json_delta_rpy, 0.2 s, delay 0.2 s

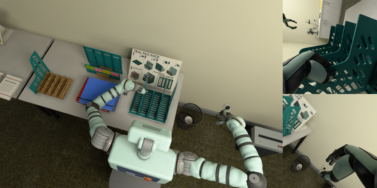R 395 -420 384, 0 0 -100, 100 0 0, 27, tips 12 20 105, 18 59 105, 3 59 105. L 535 117 181, 52 -16 -84, 19 98 -7, 0, tips 12 -33 103, 18 -44 105, 3 -42 106. Base. Camera -137 20 1523, 43 7 -90, 27 -96 5

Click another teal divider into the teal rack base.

{"right": {"position": {"x": -0.4, "y": 0.0, "z": 0.1}}, "left": {"position": {"x": 1.0, "y": 0.1, "z": 1.4}, "rotation": {"roll": 0.5, "pitch": 1.2, "yaw": -0.5}}}
